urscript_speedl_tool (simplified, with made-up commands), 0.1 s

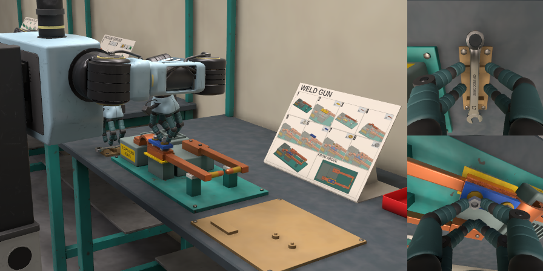R -105 479 1679, 10 99 14, -81 0 59, 12, tips 19 -14 130, 19 14 131, -19 4 130, -19 -7 130. L -320 571 1946, 0 100 0, -54 0 84, 27, tips 19 22 131, 19 -22 131, -19 -22 131, -19 22 131. Base. Camera 611, 0 27 96, 100 -1 0

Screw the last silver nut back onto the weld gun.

right: speedl(in_tool([0.007, 0.037, -0.002, -0.39, -0.03, -2.16]), a=5)
right: rq_move(229)
right: set_thumb([0.000, -0.031, 0.005])
right: set_index([0.000, 0.045, 0.010])
right: set_middle([0.000, 0.041, 0.011])
right: set_ring([0.000, -0.040, 0.010])
left: speedl(in_tool([0.000, 0.000, 0.000, 0.00, 0.00, 0.00]), a=5)
left: rq_move(192)
left: set_thumb([0.000, 0.000, 0.000])
left: set_index([0.000, 0.000, 0.000])
left: set_middle([0.000, 0.000, 0.000])
left: set_ring([0.000, 0.000, 0.000])
set_base([0.000, 0.000, 0.00])
